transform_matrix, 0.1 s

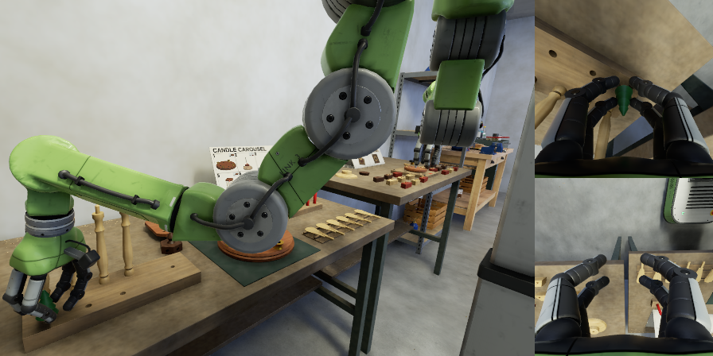R 242 -630 1020, 0 0 -100, 0 100 0, 46, tips 18 -31 147, 18 31 146, -18 31 146, -18 -31 146. L 437 506 827, 15 8 -99, -49 87 0, 12, tips 18 14 146, 18 -14 146, -18 -16 147, -18 17 147. Base. Camera -99 512 1160, 71 -66 -22, -67 -74 5
right matrix: -1.000 0.000 -0.002 0.242 0.000 1.000 0.001 -0.630 0.002 0.001 -1.000 1.020; gripper: 0.046; thumb: 0.018 -0.031 0.147; index: 0.018 0.031 0.146; middle: -0.018 0.031 0.146; ring: -0.018 -0.031 0.146
left matrix: -0.857 -0.493 0.149 0.437 -0.486 0.870 0.080 0.506 -0.169 -0.004 -0.986 0.827; gripper: 0.012; thumb: 0.018 0.014 0.146; index: 0.018 -0.014 0.146; middle: -0.018 -0.016 0.147; ring: -0.018 0.017 0.147
base: 0.000 0.000 0.000

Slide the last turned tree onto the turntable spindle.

right matrix: -1.000 0.000 -0.001 0.242 0.000 1.000 0.002 -0.630 0.001 0.002 -1.000 1.020; gripper: 0.047; thumb: 0.018 -0.032 0.147
left matrix: -0.857 -0.493 0.149 0.437 -0.486 0.870 0.080 0.506 -0.169 -0.004 -0.986 0.839; gripper: 0.014; thumb: 0.018 0.015 0.147; index: 0.018 -0.015 0.146; middle: -0.018 -0.015 0.147; ring: -0.018 0.016 0.147
